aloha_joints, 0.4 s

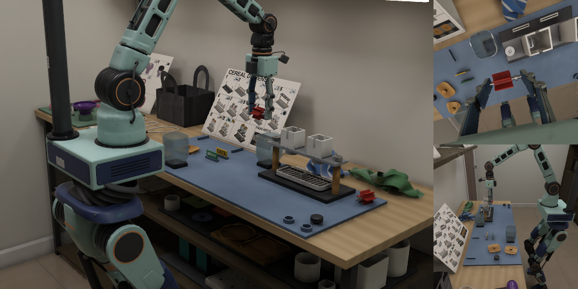R joints 6 25 2 98 -1 57 1, 524 -36 233, 0 0 -100, -7 -100 0, 71. Torso joints 390. Base. Camera -706 -1271 669, 62 73 -30, 76 -64 1
[0.097, 0.440, 0.030, 1.711, -0.013, 0.991, 0.012, 0.52, 0.390, 0.000, 0.000, 0.000]

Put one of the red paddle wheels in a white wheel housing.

[0.167, 0.452, 0.086, 1.653, -0.041, 1.038, -0.296, 0.43, 0.390, 0.000, 0.000, 0.000]
